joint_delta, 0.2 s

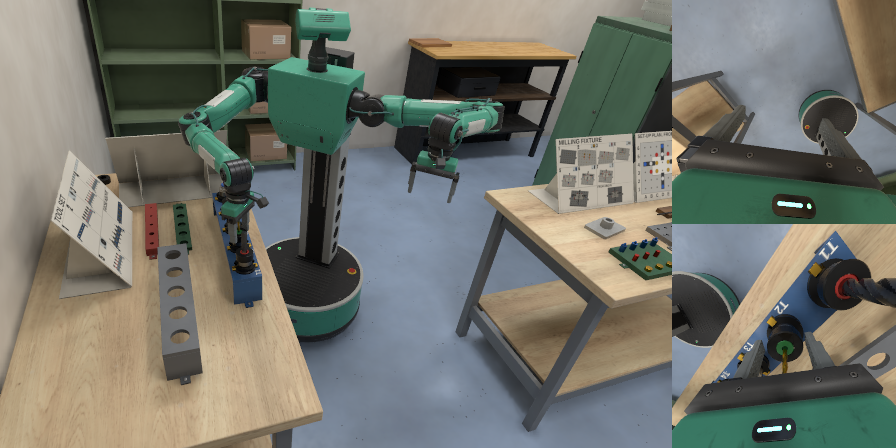R joints 82 3 -81 60 -101 94 145, 696 41 151, -1 0 -100, 100 2 -1, 60. L joints 8 99 4 108 102 -98 19, 437 549 306, 0 0 -100, 0 -100 0, 110. Torso joints 631. Base. Camera 1658 649 960, -79 -25 -56, -36 93 9

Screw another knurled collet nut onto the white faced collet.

R512500506501507512501500 L501500499500500499500500 B500500500
